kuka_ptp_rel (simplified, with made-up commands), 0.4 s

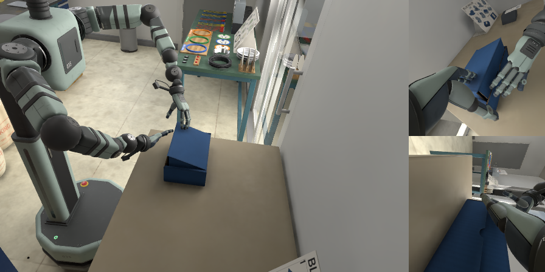R joints 76 47 50 106 -24 15 -159, 496 -101 874, 71 8 -70, 6 98 17, 26, tips 47 87 63, 22 121 81, 3 130 84, -15 121 82. L joints 99 25 54 93 16 -3 -53, 515 -1 951, -22 -27 -94, -76 65 -1, 81, tips 12 10 103, 18 -88 104, 4 -91 105, -10 -90 102. Torso joints 819. Base. Camera 633 -925 1628, 1 78 -62, 99 6 9

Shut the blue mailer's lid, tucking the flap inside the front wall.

R: PTP_REL {A1 1.89, A2 8.05, A3 0.24, A4 10.45, A5 3.66, A6 4.89, A7 4.67}
R: GRIP(25.3)
L: PTP_REL {A1 -1.69, A2 -0.18, A3 -0.73, A4 -0.17, A5 -1.34, A6 1.16, A7 -0.92}
L: GRIP(80.3)
L: SET_middle({middle_x 0.0, middle_y 1.2, middle_z 0.3})
